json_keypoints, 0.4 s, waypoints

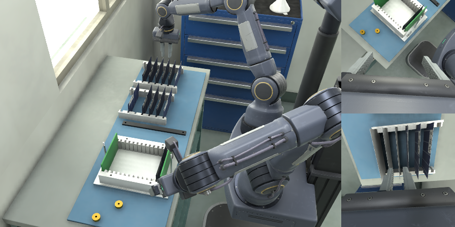R 509 -427 150, -1 1 -100, 100 -1 -1, 20. L 310 350 272, 33 -42 -85, -79 -61 0, 110. Base. Camera 197 908 1058, 16 -72 -68, -98 -22 0
{"right": {"points": [509.7, -427.5, 270.4, 489.1, -426.4, 150.5, 529.1, -426.6, 150.3]}, "left": {"points": [271.0, 400.8, 373.7, 258.8, 310.4, 272.3, 361.4, 390.2, 272.0]}, "base": [0.0, 0.0, 0.000]}

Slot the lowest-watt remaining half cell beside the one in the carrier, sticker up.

{"right": {"points": [511.2, -437.3, 204.1, 491.0, -436.7, 84.2, 531.0, -437.0, 84.1]}, "left": {"points": [271.0, 400.9, 373.7, 258.8, 310.4, 272.2, 361.4, 390.3, 271.9]}, "base": [0.0, 0.1, 0.000]}
